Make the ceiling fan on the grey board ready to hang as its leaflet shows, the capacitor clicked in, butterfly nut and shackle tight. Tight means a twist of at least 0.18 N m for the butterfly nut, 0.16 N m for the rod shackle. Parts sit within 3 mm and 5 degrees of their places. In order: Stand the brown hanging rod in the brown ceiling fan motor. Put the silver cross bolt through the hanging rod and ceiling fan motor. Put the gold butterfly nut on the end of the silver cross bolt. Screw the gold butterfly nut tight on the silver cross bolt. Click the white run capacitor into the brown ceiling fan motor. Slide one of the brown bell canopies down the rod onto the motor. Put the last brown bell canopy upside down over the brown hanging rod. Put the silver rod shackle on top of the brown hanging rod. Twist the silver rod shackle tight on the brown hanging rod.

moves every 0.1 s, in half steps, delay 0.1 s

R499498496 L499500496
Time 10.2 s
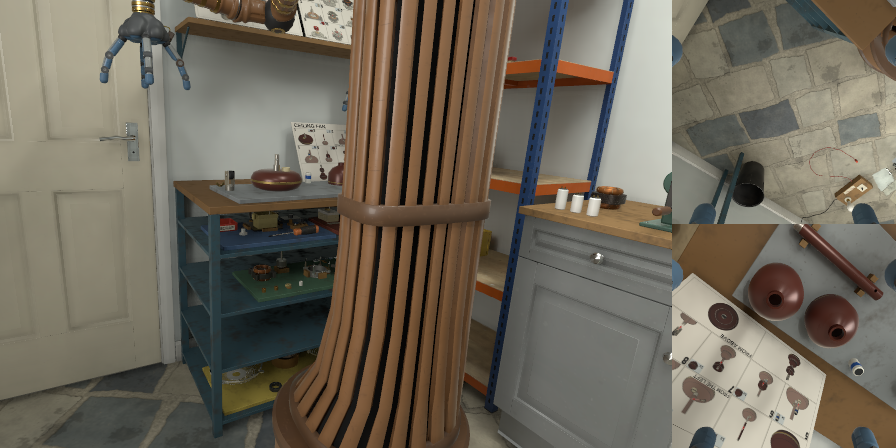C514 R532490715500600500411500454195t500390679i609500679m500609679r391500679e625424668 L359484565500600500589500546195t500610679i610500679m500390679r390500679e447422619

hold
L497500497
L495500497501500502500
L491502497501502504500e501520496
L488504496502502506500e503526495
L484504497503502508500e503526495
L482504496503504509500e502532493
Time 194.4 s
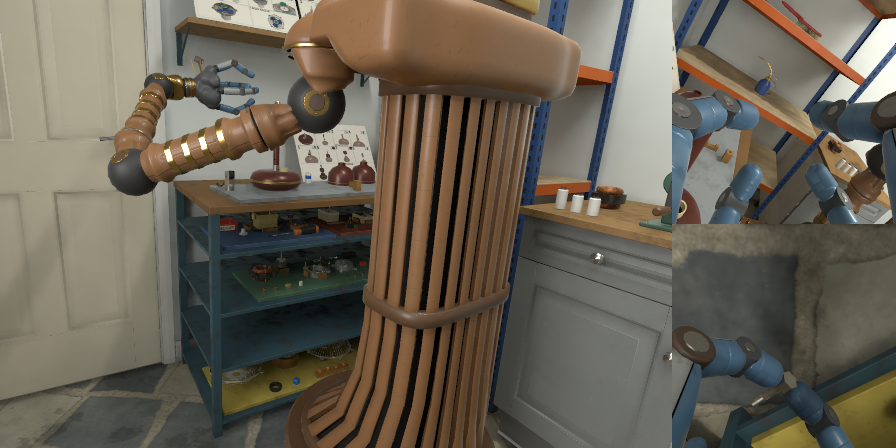C514 R584744635500600500431500572010t500485662i622500674m500516662r378500674e586609555 L426481607586492550502402481062t500541679i540500679m500459679r460500679e385540485

R502458499e501458504 L502458499e501458502
R502458499e499458504 L502456499e499458504
R500458500e499458503 L504454499e499458504
R500458500e499460503 L504456499e499458503
R500460500e499460503 L504460499e499460503
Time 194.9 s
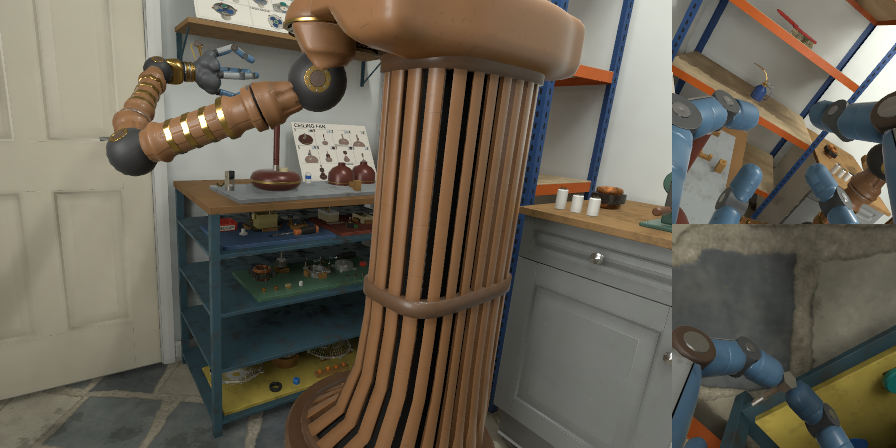C514 R584733635500600500431500572010t500485662i622500674m500516662r378500674e586598555 L426470607586492550502402481062t500541679i540500679m500459679r460500679e385529485

R502460499e499460504 L504460499e501462504
R500460500e500458506 L502460499e501460504
R500458500e499458504 L502456499e499456503
R500460500e499460504 L504458499e499458503
R502458499e501460502 L504456499e499460504
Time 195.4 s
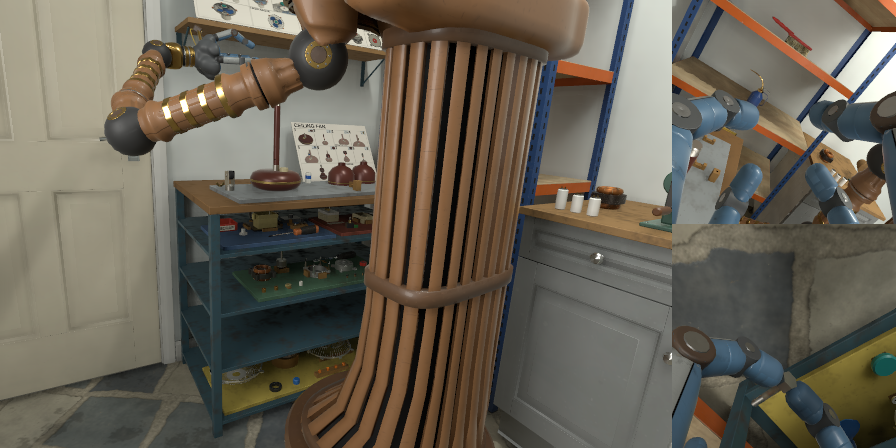C514 R584721635500600500431500572010t500485662i622500674m500516662r378500674e586586555 L426459607586492550502402481062t500541679i540500679m500459679r460500679e385517484

R502460499e499460504 L504458499e501460504
R500458500e499458504 L504458499e499458504
R500458500e499458504 L504456499e499458504
R500458500e499458503 L504456499e499458504
R502458499e499460504 L504458499e499458504
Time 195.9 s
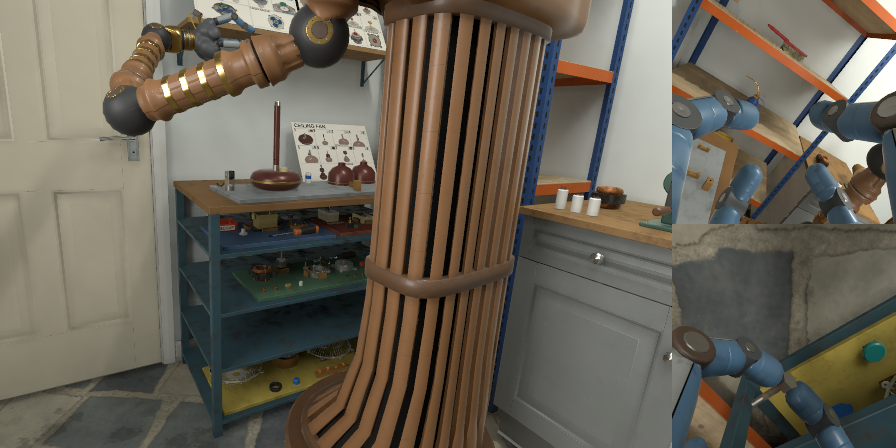C514 R584710635500600500431500572010t500485662i622500674m500516662r378500674e586575555 L426447607586492550502402481062t500541679i540500679m500459679r460500679e385506484

R502456499e501460502 L502456499e499458504
R500460500e499460504 L502458499e499458504
R500460500e499460504 L504458499e499460504
R502460499e499460504 L504458499e501460504
R502458499e499458504 L504458499e499458504
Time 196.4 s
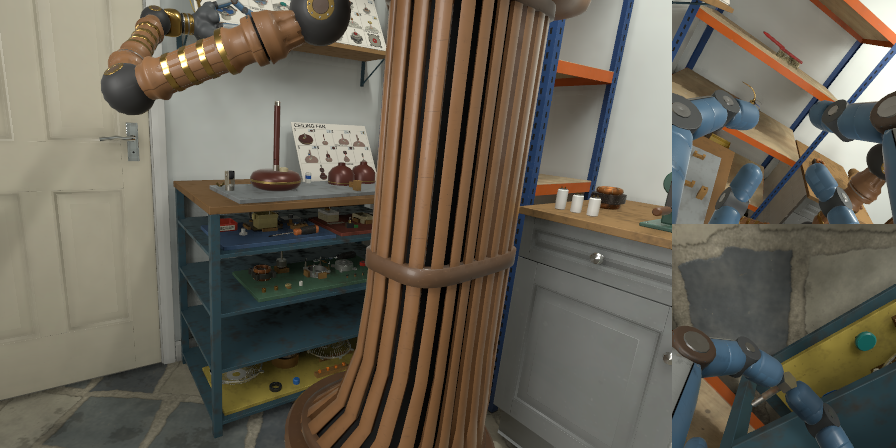C514 R584699635500600500431500572010t500485662i622500674m500516662r378500674e586563555 L426436607586492550502402481062t500541679i540500679m500459679r460500679e385495484

R500458500e499458504 L504458499e499458503
R500458500e499458504 L504458499e499458504
R502462499e498458507 L504460499e501460504
R502466499e497458511 L504462499e501462504
R500470500e498460513 L504468499e503464501
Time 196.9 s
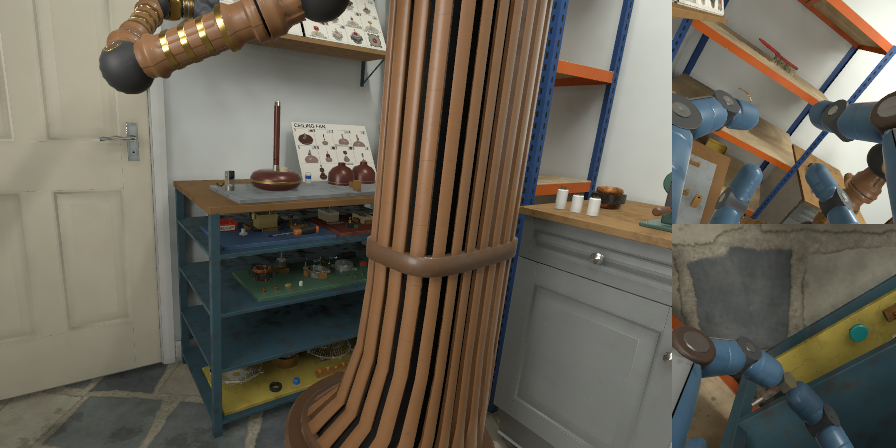C514 R584688635500600500431500572010t500485662i622500674m500516662r378500674e586552555 L426425607586492550502402481062t500541679i540500679m500459679r460500679e386483484

R500476500e499470509 L504476499e501472502
R502482499e499484504 L504482499e499482504
R502490499e500492500 L502488499
hold
hold
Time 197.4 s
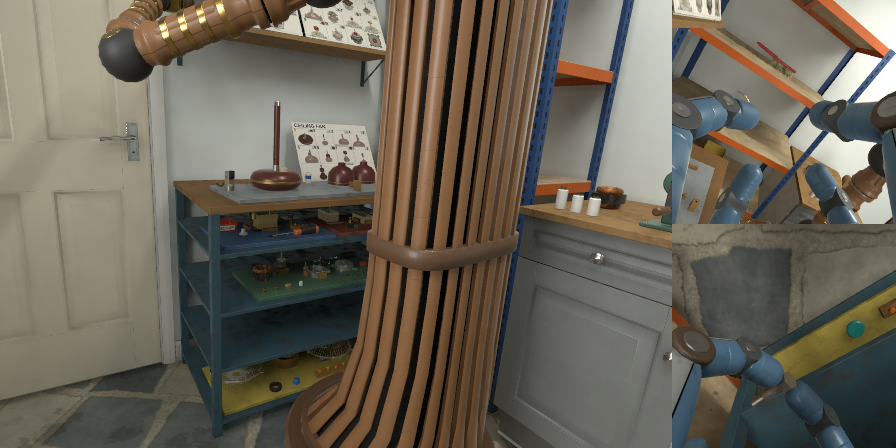C514 R584683635500600500431500572010t500485662i622500674m500516662r378500674e586545557 L425420607586492550502402481062t500541679i540500679m500459679r460500679e386477484

hold
B497504497
Ri499500501m499495497r501500500 B491514491
R501496497 B483526483
B475536477
B470544472
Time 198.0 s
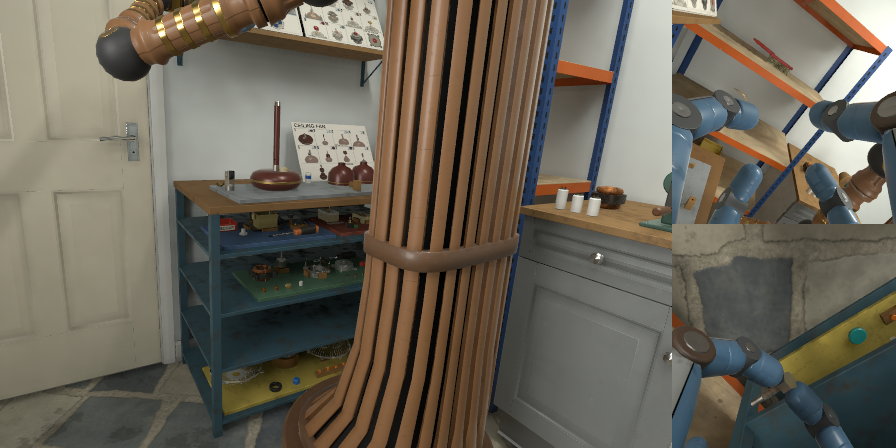C514 R586684628500600499433501574010t500485662i622500674m500515662r379500675e585545549 L427420606588493547502402481062t500541679i540500679m500459679r460500679e383477482

B468548470
B469548470
L502502506 B472543472
B477536476
B483526483
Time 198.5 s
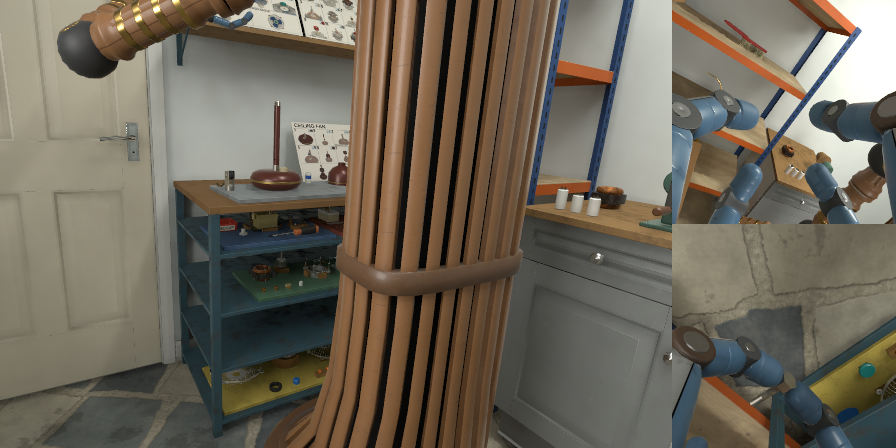C514 R588683594500600500442500581010t500485662i621500675m500515662r379500674e579545517 L427420588592492537500402481062t500541679i540500679m500459679r460500679e371477472

B491514491
hold
hold
hold
hold
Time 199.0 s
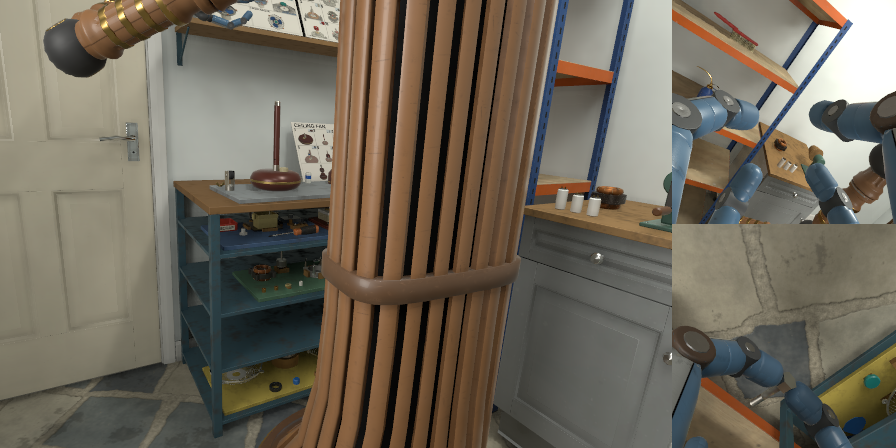C514 R588683585500600500444500583010t500485662i621500675m500515662r379500674e577545508 L428420585594493534499402481062t500541679i540500679m500459679r460500679e367477471

hold
hold
hold
hold
hold
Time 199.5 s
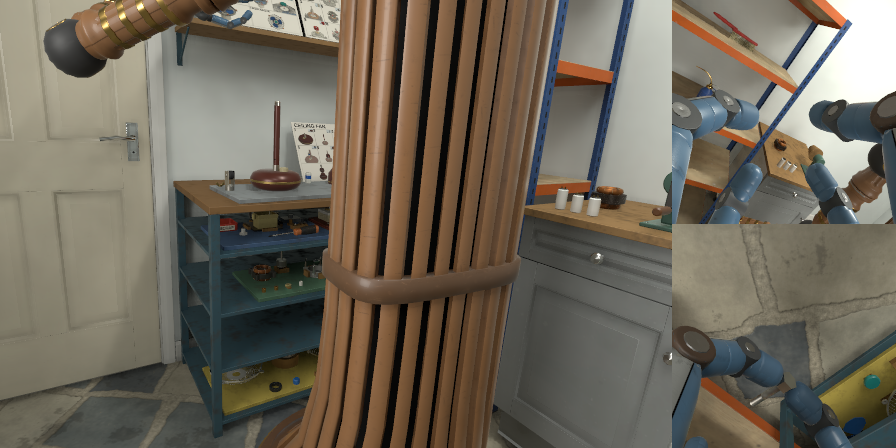C514 R588683585500600500444500583010t500485662i621500675m500515662r379500674e577545508 L427420584594492534499402481062t500541679i540500679m500459679r460500679e367477470

hold
R497486509 Lt500505500i505500500m500495500r495500500
R492472522503498501500 Lt500510500i511500500m500489500r489500500
R489460531 Lt500515500i516500500m500484500r484500500
R487454538503498501500 Lt500517500i518500500m500482500r482500500
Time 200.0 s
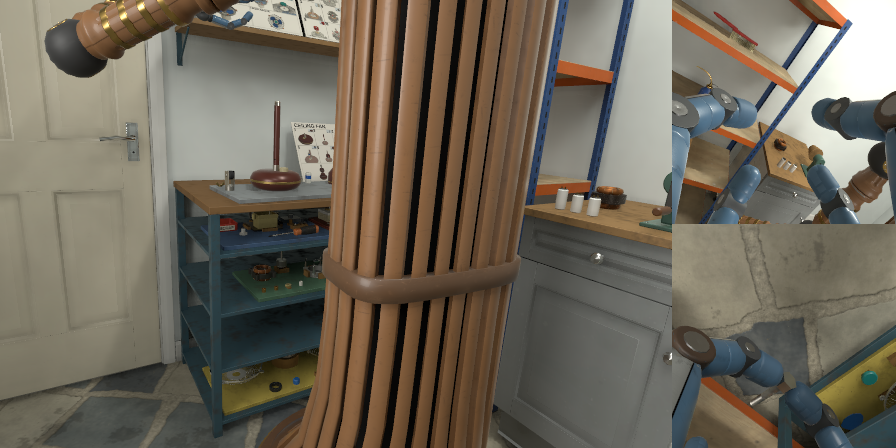C514 R588680588500600500444500583010t500485662i621500675m500515662r379500674e577545507 L428420585594492534499402481071t500546679i545500679m500455679r455500679e367477470

R486444547503498503500 Lt500517500i519500500m500482500r482500500
R484436552503496503500 Lt500517500i519500500m500482500r482500500
R476428561503496503500 Lt500517500i519500500m500482500r481500500
R470422567503496503500 Lt500518500i518500500m500481500r481500500
R470416563503496503500 Lt500518500i518500500m500481500r481500500
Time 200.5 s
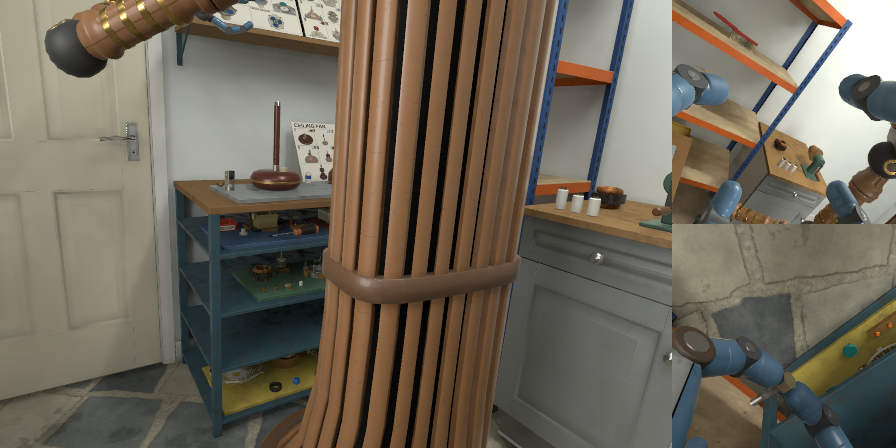C514 R583664601498600503442496581010t500485662i621500675m500515662r379500674e577545507 L428420585594492534499402481125t500573679i573500679m500428679r428500679e367477470

R474416553503496503500 Lt500518499i518500499m500482499r482500499
R474416547506496504500 Lt500517499i518500499m500482499r482500499
R472414543506494504500 L504500499t500517499i518500499m500482499r482500499
R474410534506494504500m501496497 L499510504501500504500t500513500i515500500m500485500r485500500e510514516
R475406525506494504500 L495524510502502506500e518524528
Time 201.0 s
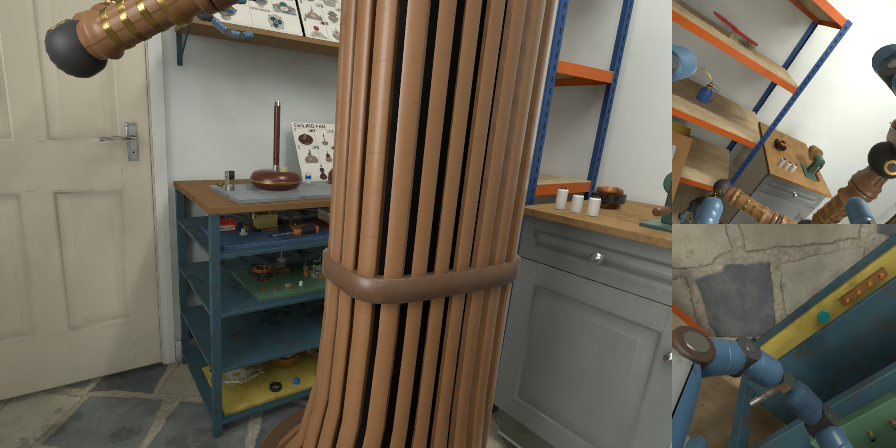C514 R574640616495600508438491578010t500485662i621500675m500515662r379500674e576545509 L428420585594492534499402481183t500602679i601500679m500399679r399500679e367477470

R477406518506492504500 L491534518502504506500t500503500e514516529
R479406511506492506500 L489540523503504508500
R480400503506494506500 L486548528501502510500
R482396498506492506500 L483552531502502512500
R484396497506492506500 L482552529502504512500
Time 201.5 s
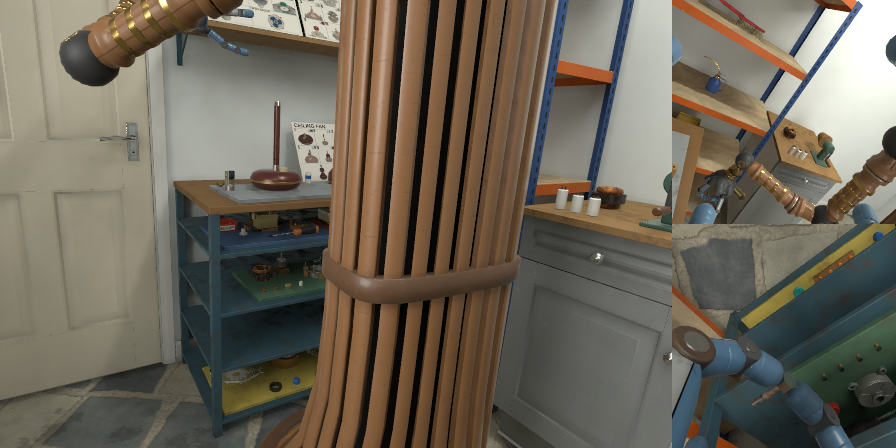C514 R567613621490599514434483573010t500485662i621500675m501515662r379500674e576545507 L424431591595498532505402479195t500610679i610500679m500390679r390500679e370481476

R486396496506492506500 L484552527502504512500
R485396494508492506500 L484552527503504514500
R485398492508492506500 L482552529503504514500e501482529
R480398492506490506500 L481552532502504512500e503480533
R474400492506490506500 L482552535502504512500e506480538
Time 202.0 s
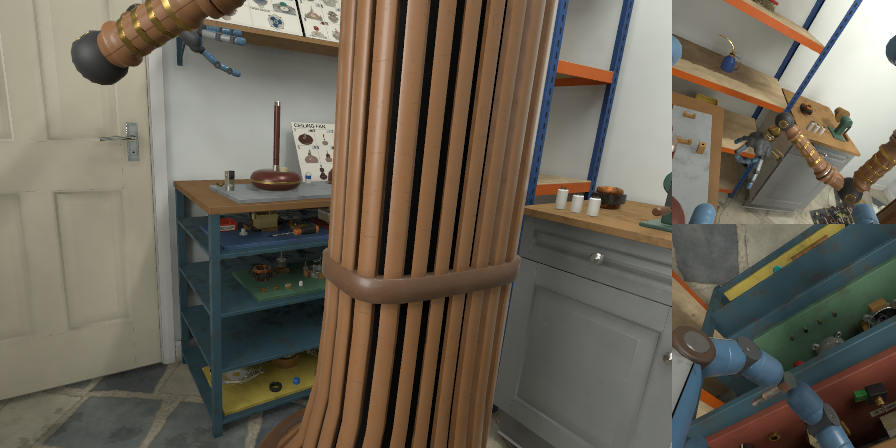C514 R562584620484597521430474566010t500485662i621500675m501515662r379500674e576545505 L418447599596507528514404476195t500610679i610500679m500390679r390500679e372479484

R468404492506492506500 L482552535502502512500
R461410492506492506500 L481550532503502514500
R458418493506492506500 L482550529503504514500
R453424493506492506500 L484552528502504512500
R446430491506492506500 L487552530504502511500
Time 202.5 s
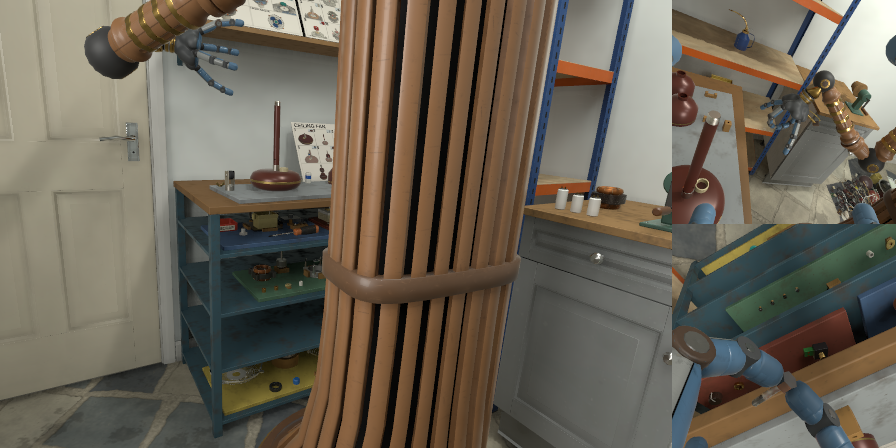C514 R552559618478594526426466559010t500485662i621500675m501515662r379500674e575545509 L412462608595517524524407472195t500610679i610500679m500390679r390500679e374475493

R440436491506492506500 L484550528504502513500
R436444492506494504500 L482550527503504514500e512472542
R431450496506494504500 L482552527502504512500e513468544
R423456496506494506500 L482554529502502512500e518474549
R416460494506494506500 L485552530503502514500
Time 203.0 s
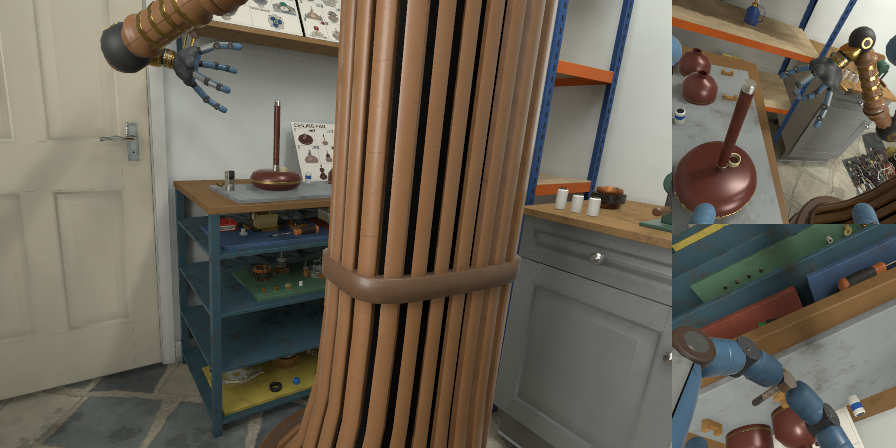C514 R535542616472591531424460552010t500485662i621500675m501515662r379500674e573544516 L406477616594525521531411468195t500610679i610500679m500390679r390500679e377470504

R408466495506492504500 L492552526502504512500
R402472497506492504500 L497550522502502512500
R401476493506494504500 L500550519501502510500
R399476489506494504500 L501550516501502508500
R399478494506494506500 L506548513500500506500
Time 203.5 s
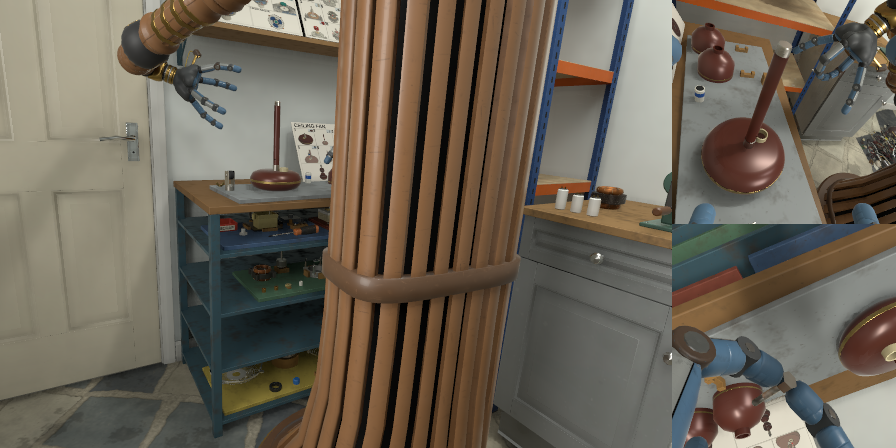C514 R508533615467588534423455545010t500485662i621500675m501515662r379500674e567543525 L403493624592534519539415465195t500610679i610500679m500390679r390500679e384466516

R396478499506494506500 L510542511502500506500
R398480496506494504500 L512540511502500506500
R399480494506494504500 L516540509
R400482491506494506500 L521542506
R400482491506494506500 L524540502499500503500
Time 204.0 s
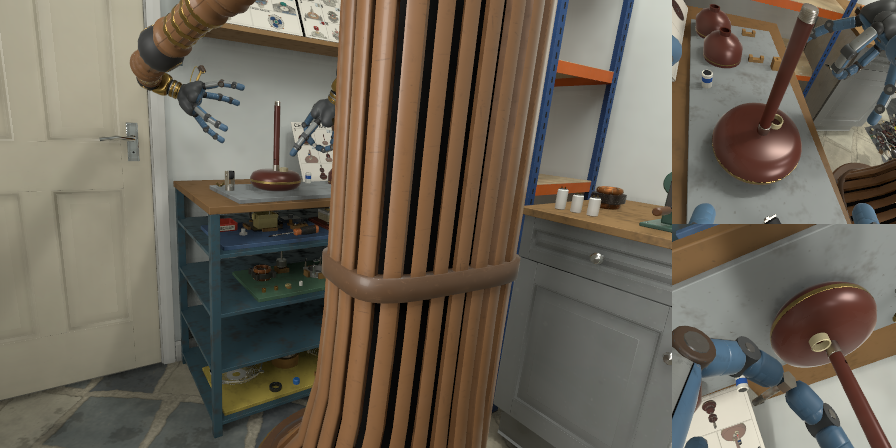C514 R479528614463586536422450539010t500485662i621500675m501515662r379500674e558539534 L404506628591537519541417464195t500610679i610500679m500390679r390500679e390467522

R410484495506496504500 L525538500
R423490498506496504500 L528538501501500502500
R439502501 L530538501
R454510507503496503500t500503498m499496498 L530536501e518508515
R463518510 L527534499e516504516
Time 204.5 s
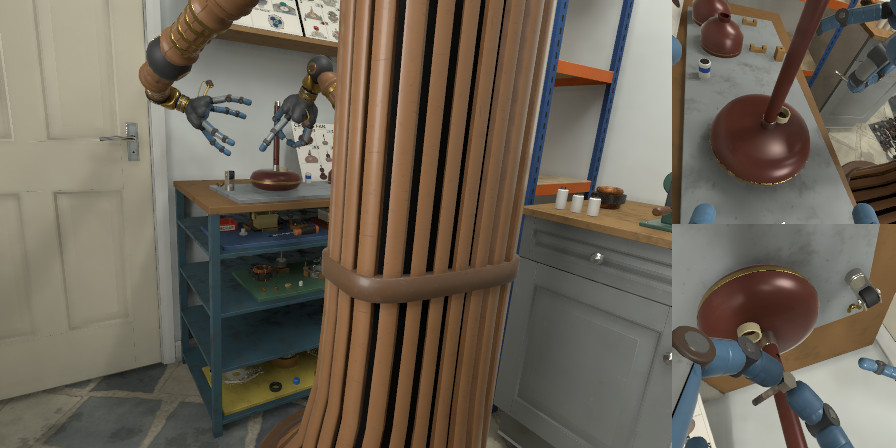C514 R455525613459583538423446534010t500485662i621500675m501515662r379500674e548535541 L410517629591538519542417464195t500610679i610500679m500390679r390500679e394473524

R468522513 L523528499
R471528514 L516524499
R473534515e501498508 L513516500
R479538518 L508506499
R484542520501500502500 L508500497
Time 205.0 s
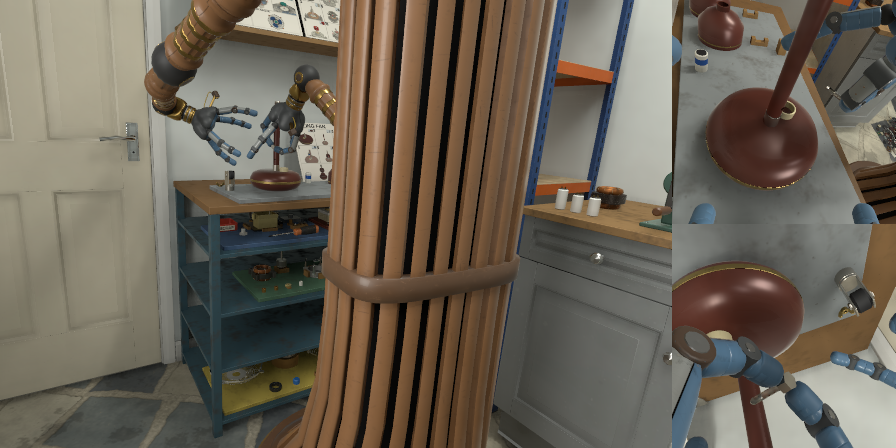C514 R444532617458582538422446532010t500485662i621500675m500516663r379500674e546534543 L415525630591538519542417464195t500610679i610500679m500390679r390500679e396475525

R484544520
R484542520
R489530516 L504496494
R496518512
R501508508
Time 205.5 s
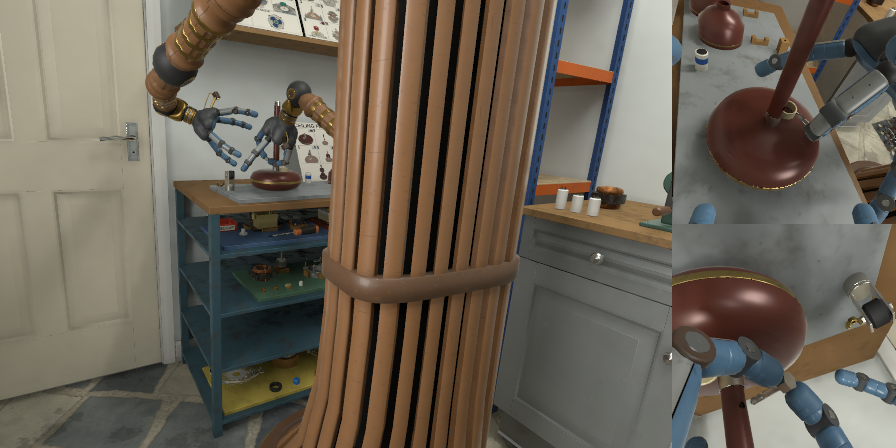C514 R438544622458582538423445532010t500485662i621500675m500516663r379500674e546534544 L415526630591538519542417464195t500610679i610500679m500390679r390500679e396475525

hold
hold
hold
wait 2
R504498499 L507496496
L509496495
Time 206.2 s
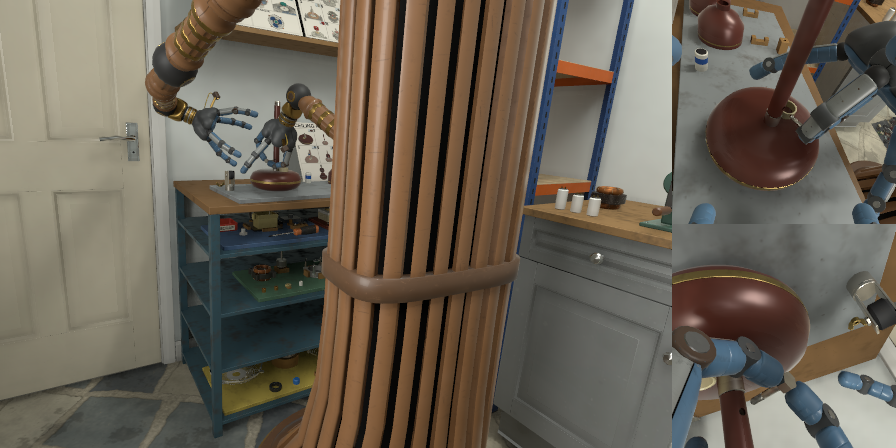C514 R438545623458582539423445532010t500485662i621500675m500516663r379500674e546534544 L415526630591538519542417464195t500610679i610500679m500390679r390500679e396475525

hold
R504498499
hold
Rm501495497
hold
R503496503502500499500
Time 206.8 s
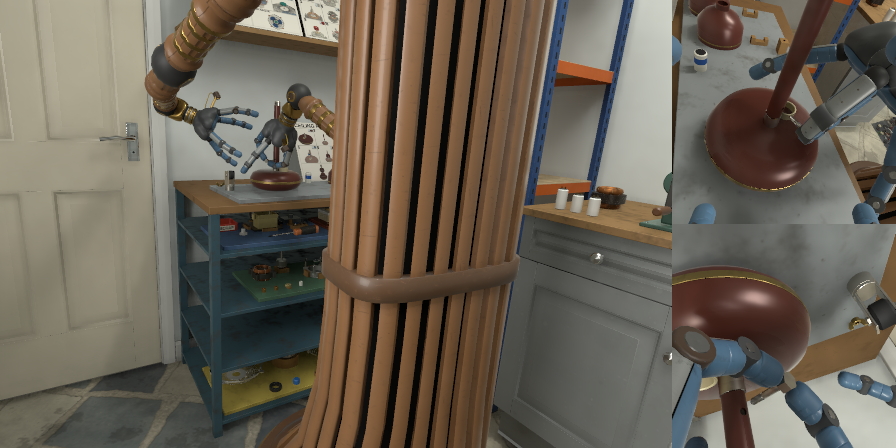C514 R438545623458582539423445532010t500485662i621500675m500516663r379500674e546534543 L415526630591538519542417464195t500610679i610500679m500390679r390500679e396476524

R504496507
R507496508502502499500
R507498508504502499500
R504498507
R503498503
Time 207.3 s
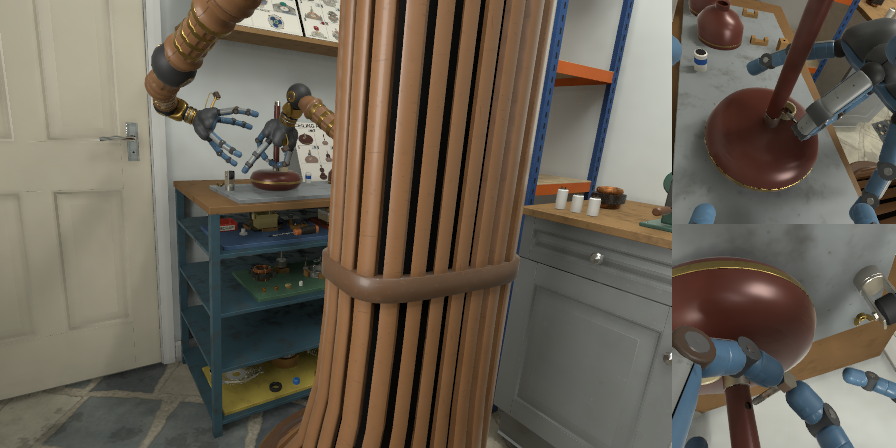C514 R439544625459581541423445532010t500485662i621500675m501515663r379500674e546534544 L415526630591538519542417464195t500610679i610500679m500390679r390500679e396476524

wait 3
R502498499
hold
R503498501500502500500
R503496501m499495497
R502496499501502502500
hold
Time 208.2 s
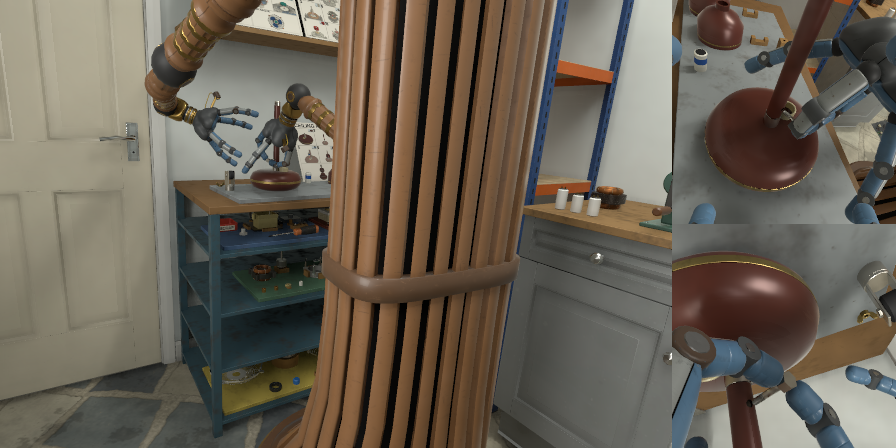C514 R439544626459581541423445532010t500485662i621500675m501515663r379500674e545533544 L415526630591538519542417464195t500610679i610500679m500390679r390500679e396476524

hold
R503496501500502500500
R502496499
hold
R504498499499502503500
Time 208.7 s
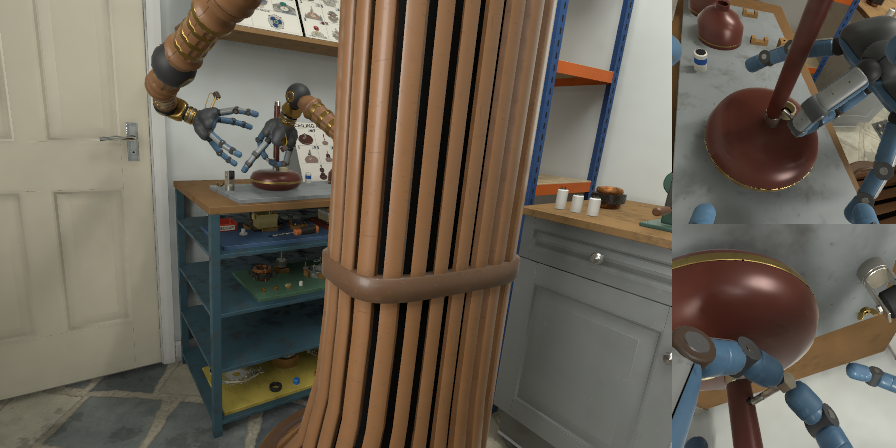C514 R439544626459581542424445533010t500485662i621500675m500515663r379500674e545533544 L415526630591538519542417464195t500610679i610500679m500390679r390500679e396476524

hold
hold
hold
R502500499500502500500
R503500501
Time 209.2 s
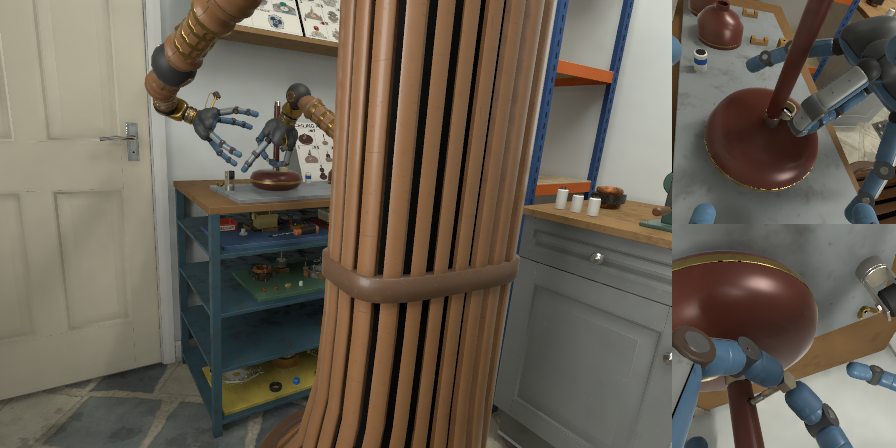C514 R439544626459581542424444534010t500485662i621500675m500515663r379500674e545533544 L415526630591538519542417464195t500610679i610500679m500390679r390500679e396476524

R503498501
hold
R504498501
R505498503
hold
R504496501
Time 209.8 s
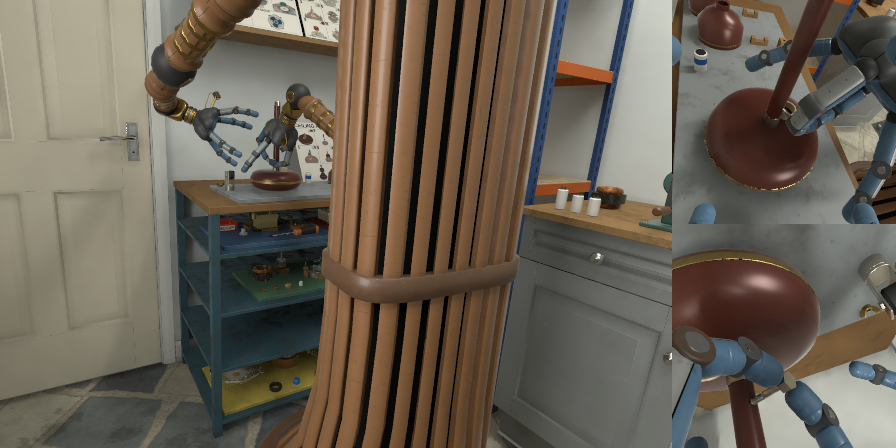C514 R439544627459581542425444535010t500485662i621500675m500515663r379500674e545533544 L415526630591538519542417464195t500610679i610500679m500390679r390500679e396476524

hold
R504498499
hold
hold
hold
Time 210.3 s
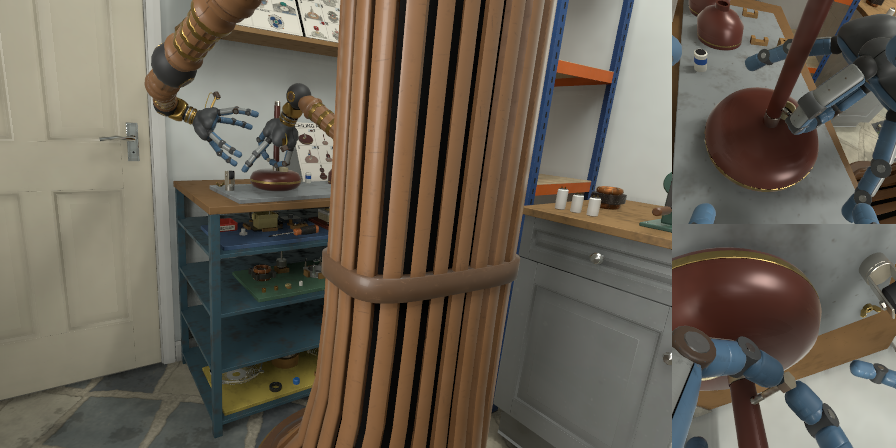C514 R439544627459581542425444535010t500485662i621500675m500515663r379500674e545533544 L415526630591538519542417464195t500610679i610500679m500390679r390500679e396476524

hold
R503500501
R503500503
R506498504t500502499m501495496
R506498504
R506498504
R506498504
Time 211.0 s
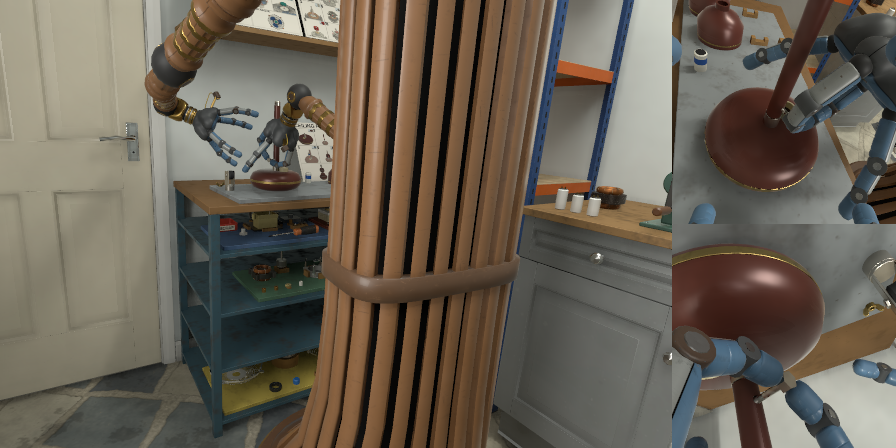C514 R440544628459581542425444535010t500485663i621500675m501515662r379500674e545533545 L415526630591538519542417464195t500610679i610500679m500390679r390500679e396476524

R506498504
R506498506
R506498506
R506498506
R506498506
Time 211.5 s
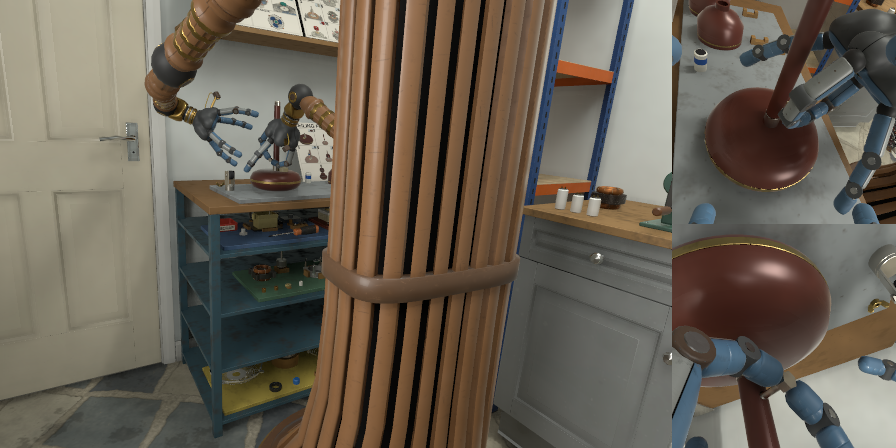C514 R441544630459581542425444535010t500485663i621500675m501515662r379500674e546533545 L415526630591538519542417464195t500610679i610500679m500390679r390500679e396476524

R506498506
R506498506
R507498508
R507498508
R506498504t500503498m499496497
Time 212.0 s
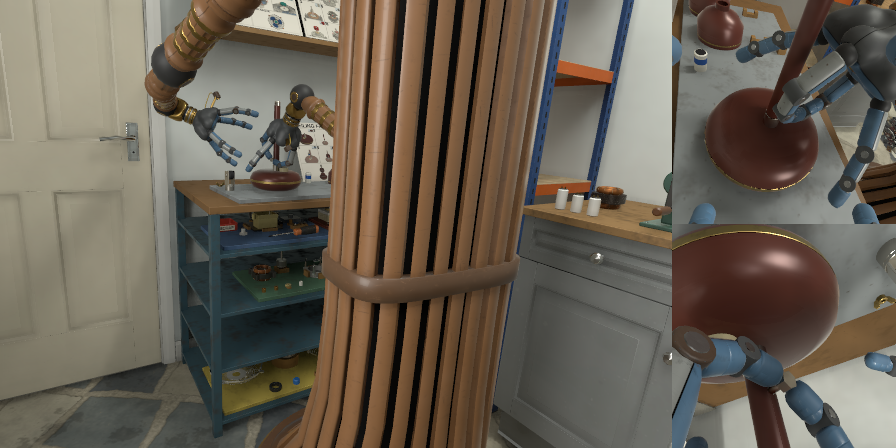C514 R442544632459581542425444535010t500485663i621500675m501515662r379500674e546533546 L415526630591538519542417464195t500610679i610500679m500390679r390500679e396476524

R505498503
hold
hold
R502498499m500496498 L497496484501496502500t500497500i498500500m500502500r502500500
Rt500501499m500498499 L487494473503492501500t500493500i495500500m500505500r505500500
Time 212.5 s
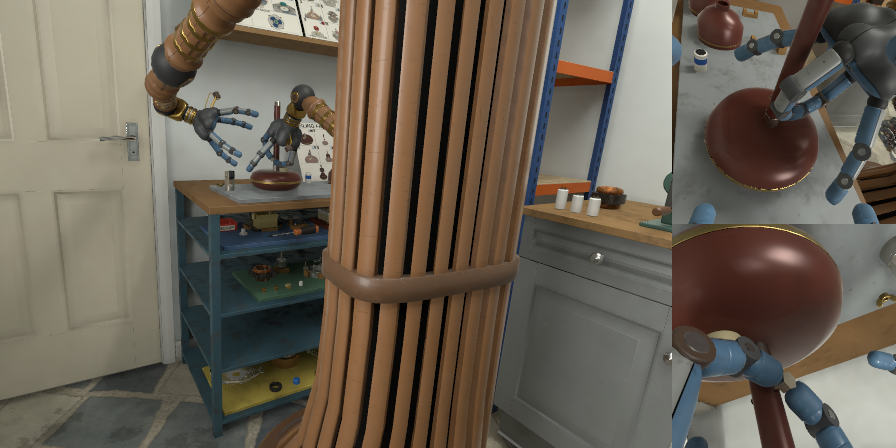C514 R442544633459581542425444535010t500485663i621500675m500515662r379500674e546533546 L415526630590538519543417464195t500610679i610500679m500390679r390500679e396476524

Rt500499500m500501500 L475494462504490501500i495500500m500505500r505500500
R503496497 L470494460504488501500t500496500i496500500m500505500r504500500
R506488492t500498500m500502500 L466494455507486502500t500498500i496500500m500504500r504500500
R510480486t500498500m500502500 L464492451507486502500t500498500i496500500m500504500r504500500
R511478482t500495500i502500499m500505500r498500499 L463494447507484502500t500498500i496500500m500504500r504500500e473530418
